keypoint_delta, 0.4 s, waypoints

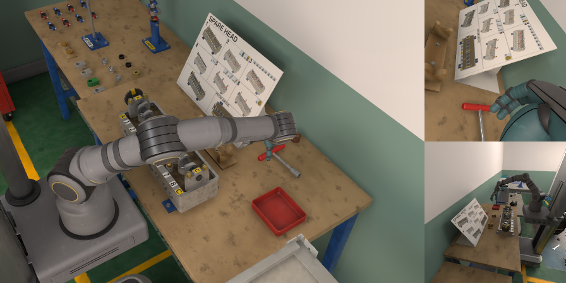R 175 917 869, 1 100 0, 9 0 100, 51, tips 13 8 105, 18 70 105, 4 71 105. Base. Camera 1101, 1 72 70, 100 -2 0

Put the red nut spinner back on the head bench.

R433441460528501509470500493t500499500i500500500m500500500
